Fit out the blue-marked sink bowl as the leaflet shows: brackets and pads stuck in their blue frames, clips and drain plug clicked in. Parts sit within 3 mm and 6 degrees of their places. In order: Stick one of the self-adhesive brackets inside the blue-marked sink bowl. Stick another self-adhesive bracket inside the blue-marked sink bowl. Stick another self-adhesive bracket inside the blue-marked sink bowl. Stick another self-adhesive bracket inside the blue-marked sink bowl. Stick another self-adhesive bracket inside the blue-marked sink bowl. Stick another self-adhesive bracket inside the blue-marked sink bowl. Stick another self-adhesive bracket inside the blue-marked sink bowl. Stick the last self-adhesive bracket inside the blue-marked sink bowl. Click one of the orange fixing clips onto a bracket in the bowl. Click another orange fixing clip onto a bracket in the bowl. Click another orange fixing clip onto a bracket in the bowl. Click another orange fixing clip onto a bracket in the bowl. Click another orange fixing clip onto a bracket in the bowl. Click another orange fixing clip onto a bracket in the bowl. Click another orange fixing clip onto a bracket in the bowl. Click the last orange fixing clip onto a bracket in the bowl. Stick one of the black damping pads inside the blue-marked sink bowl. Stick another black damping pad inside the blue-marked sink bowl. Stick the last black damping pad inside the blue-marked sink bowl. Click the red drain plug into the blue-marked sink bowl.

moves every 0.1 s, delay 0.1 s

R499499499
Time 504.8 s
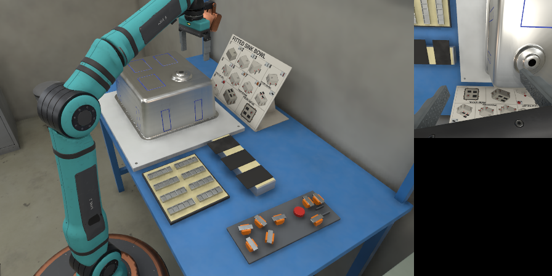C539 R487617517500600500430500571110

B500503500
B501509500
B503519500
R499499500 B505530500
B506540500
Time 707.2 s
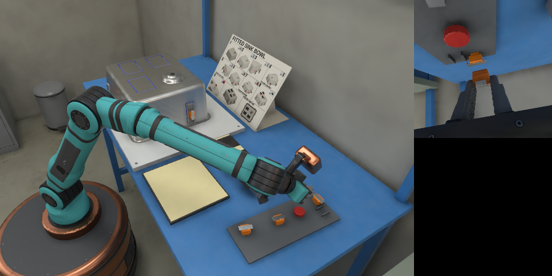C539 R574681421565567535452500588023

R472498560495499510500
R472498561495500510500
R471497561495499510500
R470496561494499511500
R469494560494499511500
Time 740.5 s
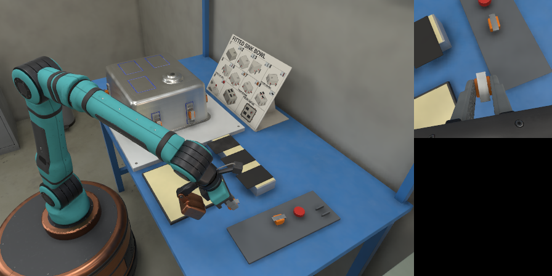C539 R514679403547587516532499405023

R449489548497485509500
R449490549497485509500
R449489548496484509500
R448489548495484509500
R448488547494484509500
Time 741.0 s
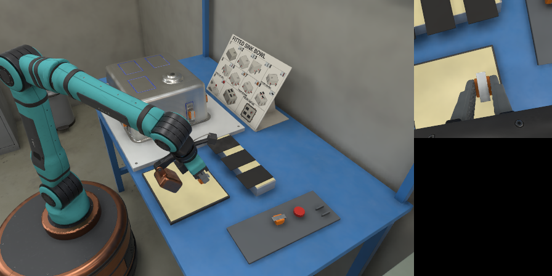C539 R489674426530594519555499417023

R448488546494484510500
R448487545493484510500
R449486545493484509500
R448486545492484508500
R448486545492485508500
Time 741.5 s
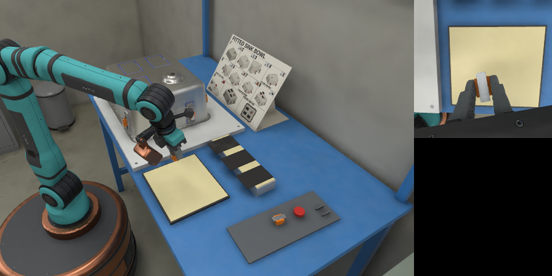C539 R467669446513598513574499432023

R447488545492485508500
R446488545492485507500
R446489545492484506500
R447489545492484505500
R448490545492484505500
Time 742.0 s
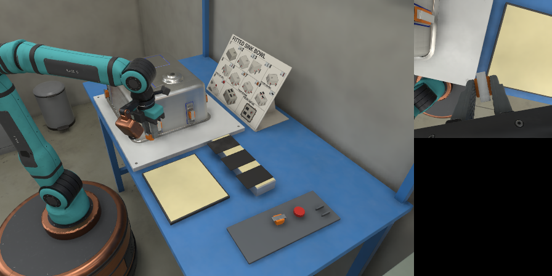C539 R443664466501600501588499452023

R448491544492485505500
R448494545493485504500
R449495546494485503500
R450496546495485502500
R452496544496486502500
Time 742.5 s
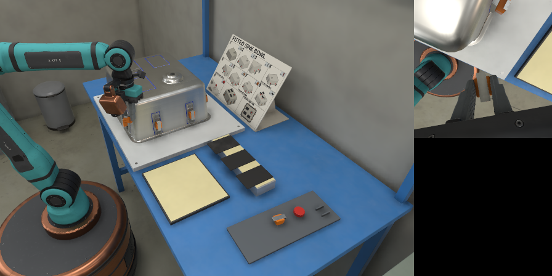C539 R423662484497599490596500471023

R455498541497487502500
R458498540497488502500
R461500539497489501500
R464500539497489501500
R466501538498489501500
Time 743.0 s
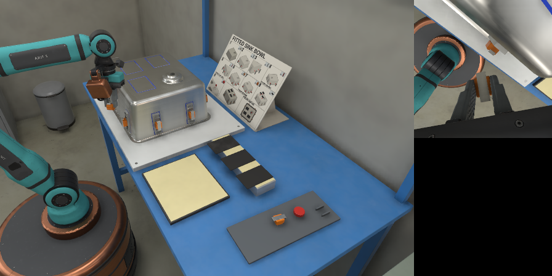C539 R404661502499598482599499490023

R467501538498489501500
R467501538498489501500
R467501538497489501500
R468502539497490501500
R469504541497490501500
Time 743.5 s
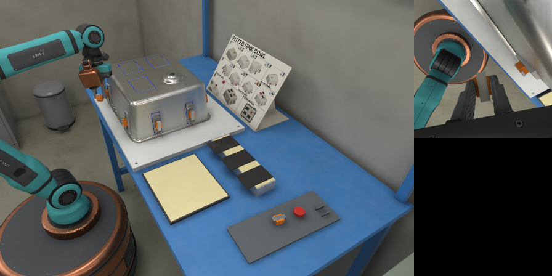C539 R389661519502597477600499507023

R469505544497490501500
R470505547496489500500
R470505550495489500500
R471507555494488500500
R472510559493488499500
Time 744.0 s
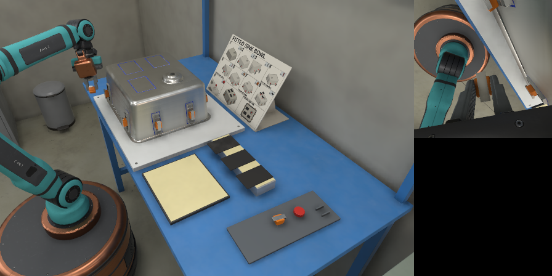C539 R376664539508595471597499523023

R476513563491488498500
R482515565490488497500
R490516565489489496500
R499517563487490495500
R509518561486492494500
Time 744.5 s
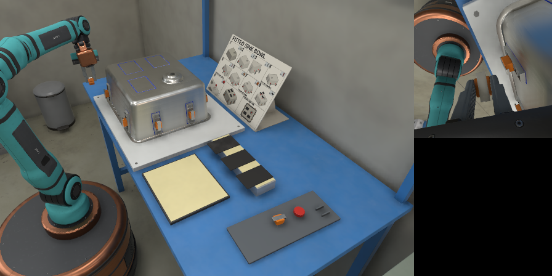C539 R368670567518589459591500540023

R518520558485493493500
R528520554484495492500
R535519548483495491500
R541517539484496490500
R542515528486497491500
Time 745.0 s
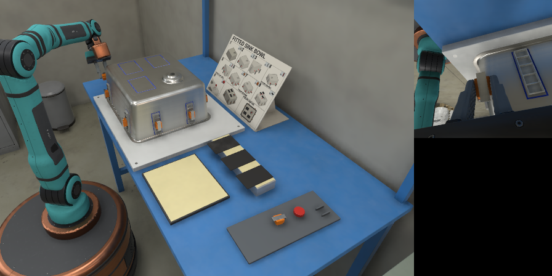C539 R380679593533572439587501549023

R539512513489498492500
R532508501492499495500
R521504493
R512501490498500498500
hold
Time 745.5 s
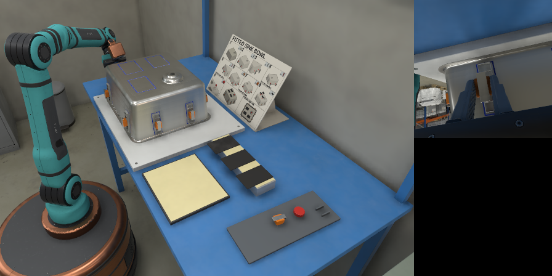C539 R393683596539561432586501550023

hold
hold
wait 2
R500499498
R501499497
hold
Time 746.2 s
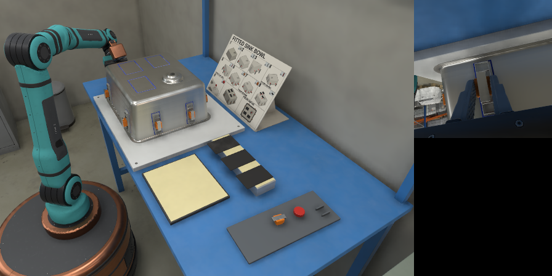C539 R393684595540561431586500550023

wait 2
R500499498
R501500497
R502500495
hold
R501499497
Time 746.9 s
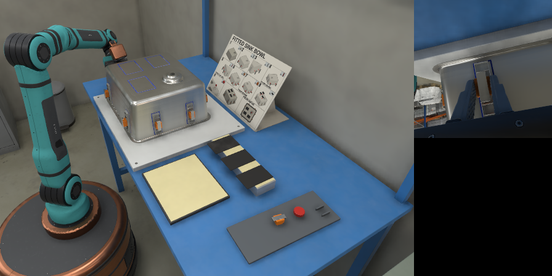C539 R394684594540561431586500550023

hold
hold
R502499498501500501506
R503499497
R503499495
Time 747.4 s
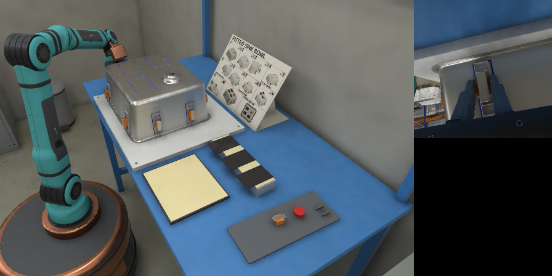C539 R395684594539561432586501550023

R503500494
R502500494
R503500494
R503500494
R503500494
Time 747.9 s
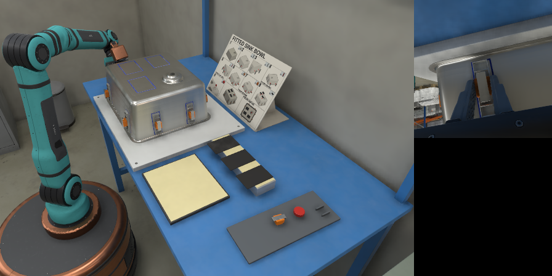C539 R395684592539562432586501550024

hold
R502500495499500499506
hold
hold
R501500497500500500500
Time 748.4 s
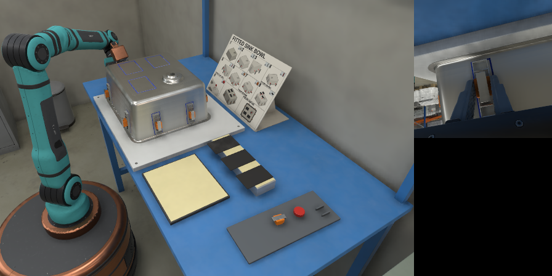C539 R396684591540561432586500550024

hold
hold
R501500497500500500515
R501500497500500500513
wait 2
R499498501
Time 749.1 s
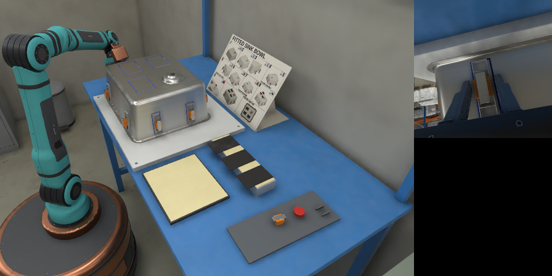C539 R396685591539561432586500550037

R497498504
R494498508
R492498512
R492497513
R492498512
